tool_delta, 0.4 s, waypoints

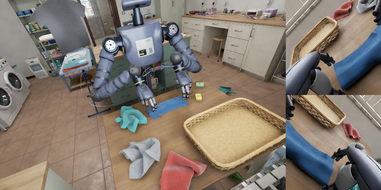R -39 529 606, 0 100 0, 45 0 -89, 78, tips 15 0 125, 24 93 126, 7 93 125, -10 41 66, -22 40 59. L 165 529 683, 1 100 -1, -26 1 97, 77, tips 15 -1 124, 24 -93 126, 7 -93 125, -10 -40 66, -21 -39 60. Base. Camera 584, -9 59 80, 99 15 0

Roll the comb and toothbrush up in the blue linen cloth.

R503499526500500500488t500504500i499497500m500496500r500500501l500500501 L502503526500500500490t500495500i500504500m500505500r500500501 B500500500
